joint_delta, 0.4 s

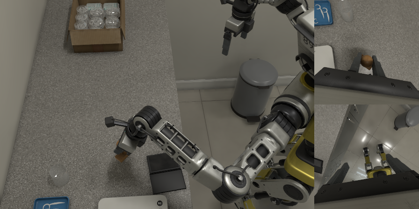R joints 126 -3 -72 67 -60 115 -97, 335 66 250, 0 0 -100, 0 -100 0, 110. L joints 25 101 -7 88 90 -83 20, 403 592 116, 42 19 -89, 41 -91 1, 30. Torso joints 305. Camera -80 967 1074, 41 -48 -78, -75 -66 1

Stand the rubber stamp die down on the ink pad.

R499501500503500499501500 L746604213606650585345494 T501
